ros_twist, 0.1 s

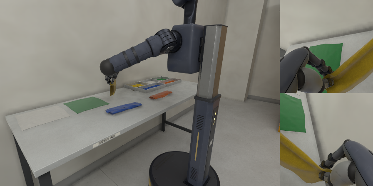R 677 117 941, 2 3 -100, 60 80 4, 0, tips 15 36 125, 23 49 125, 8 50 126, -10 43 56, -22 42 51. L 536 258 939, 3 3 -100, -80 -60 -4, 0, tips 14 -36 125, 24 -51 126, 9 -51 127, -10 -43 56, -22 -41 51. Base. Camera -443 955 1211, 66 -69 -29, -72 -69 0

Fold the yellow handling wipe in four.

right_twist: {linear: {x: -0.044, y: -0.040, z: -0.032}, angular: {x: 0.04, y: -0.04, z: 0.00}}
right_gripper: {position: 0.000}
right_thumb: {thumb_x: 0.000, thumb_y: 0.000, thumb_z: 0.000}
right_index: {index_x: 0.000, index_y: 0.000, index_z: 0.000}
right_middle: {middle_x: 0.000, middle_y: 0.000, middle_z: 0.000}
right_ring: {ring_x: 0.000, ring_y: 0.000, ring_z: 0.000}
right_little: {little_x: 0.000, little_y: 0.000, little_z: 0.000}
left_twist: {linear: {x: -0.041, y: -0.037, z: -0.031}, angular: {x: 0.00, y: 0.00, z: 0.00}}
left_gripper: {position: 0.000}
left_thumb: {thumb_x: 0.000, thumb_y: 0.000, thumb_z: 0.000}
left_index: {index_x: 0.000, index_y: 0.000, index_z: 0.000}
left_middle: {middle_x: 0.000, middle_y: 0.000, middle_z: 0.000}
left_ring: {ring_x: 0.000, ring_y: 0.000, ring_z: 0.000}
left_little: {little_x: 0.000, little_y: 0.000, little_z: 0.000}
cmd_vel: {linear: {x: 0.000, y: 0.000}, angular: {z: 0.00}}
